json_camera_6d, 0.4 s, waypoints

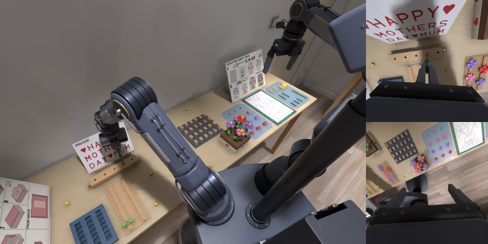R 400 -226 793, -4 69 72, 95 -19 24, 110. L -310 133 898, -4 69 72, 92 -26 31, 7. Base. Camera 924, 4 -69 -73
{"right": {"position": [0.400, -0.226, 0.793], "rotation": [-0.301, -0.700, 0.648, 0.953, -0.190, 0.237], "gripper": 0.110}, "left": {"position": [-0.310, 0.133, 0.898], "rotation": [-0.401, -0.675, 0.619, 0.915, -0.264, 0.305], "gripper": 0.007}, "base": [0.000, 0.000, 0.000]}

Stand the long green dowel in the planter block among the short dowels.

{"right": {"position": [0.400, -0.226, 0.793], "rotation": [-0.301, -0.701, 0.647, 0.953, -0.190, 0.237], "gripper": 0.110}, "left": {"position": [-0.302, 0.099, 0.877], "rotation": [-0.401, -0.676, 0.618, 0.915, -0.263, 0.305], "gripper": 0.000}, "base": [0.000, 0.000, 0.000]}
